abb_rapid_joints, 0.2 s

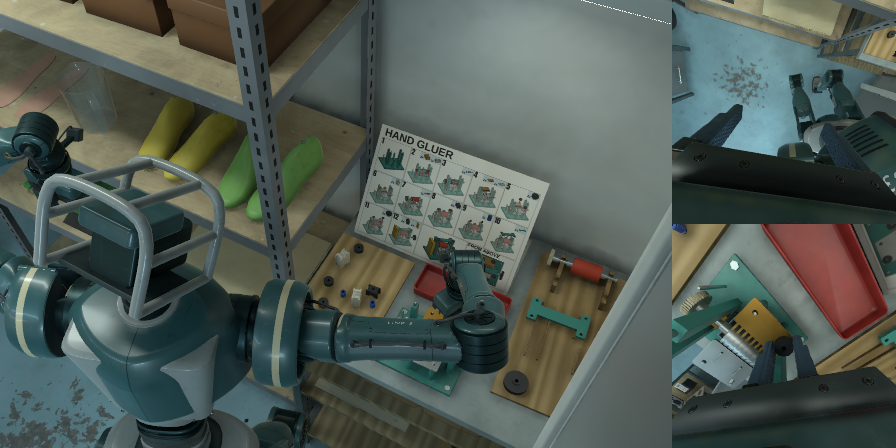R joints 20 104 -50 106 -85 59 145, 296 -528 91, -1 -1 -100, 66 -75 0, 25. L joints 130 60 -75 128 -40 113 -118, 229 221 432, 0 0 -100, -34 -94 0, 110. Torso joints 381. Base. Camera -501 -402 1421, 61 10 -79, 14 -99 -2
T_ROB_R: MoveAbsJ [19.6,103.9,-50.1,106.0,-84.9,58.5,144.9], vmax, fine, tool0;
T_ROB_R: g_MoveTo 25.2;
T_ROB_L: MoveAbsJ [130.3,60.0,-74.9,128.1,-39.6,112.5,-118.2], vmax, fine, tool0;
T_ROB_L: g_MoveTo 110.0;
Set_torso [381.3];
Set_base [0.0,0.0,0.0];

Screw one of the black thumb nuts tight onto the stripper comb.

T_ROB_R: g_MoveTo 39.2;
Set_base [-0.1,-0.2,0.0];
